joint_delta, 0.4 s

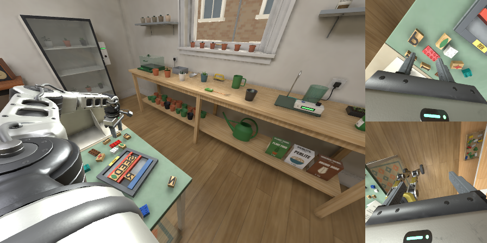R joints -3 115 31 113 -56 104 -145, 312 -345 1241, 0 0 -100, 0 -100 0, 110. L joints 75 87 -104 58 -83 66 -84, 277 700 901, -8 11 -99, -82 -57 0, 54. Torso joints 485. Base. Head 40 36. Camera 107 56 1374, 62 52 -59, 64 -77 0

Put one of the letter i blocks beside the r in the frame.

L450549470494500388274500 B500500500
